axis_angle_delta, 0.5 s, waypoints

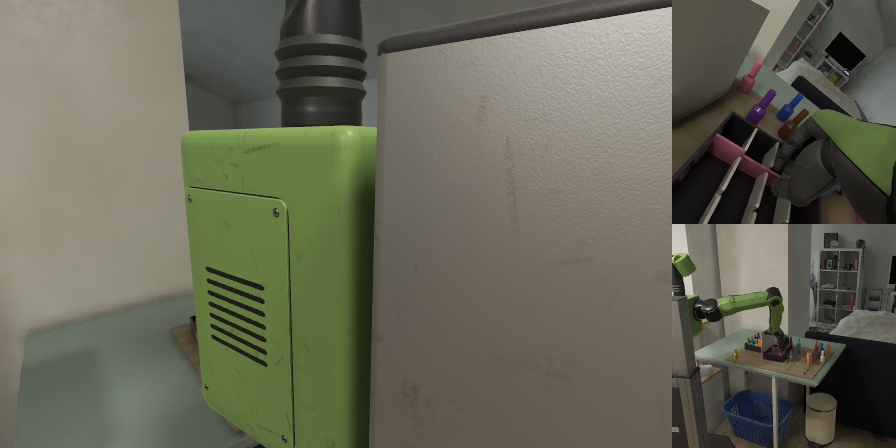R 476 -481 875, 9 -7 -99, 95 -29 11, 10, tips 15 34 124, 24 57 125, 7 61 125, -10 42 58. Base. Camera -127 218 1310, 59 -78 -22, -80 -60 0

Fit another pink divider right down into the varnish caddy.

position: -1.2 -2.3 2.8; rotation: -0.47 -0.67 -0.58 13.5; gripper: 2.1; thumb: 0.0 -0.6 0.0; index: 0.0 0.8 0.0; middle: 0.0 0.5 0.0; ring: 0.0 -0.1 0.5
base: 0.0 0.0 0.0
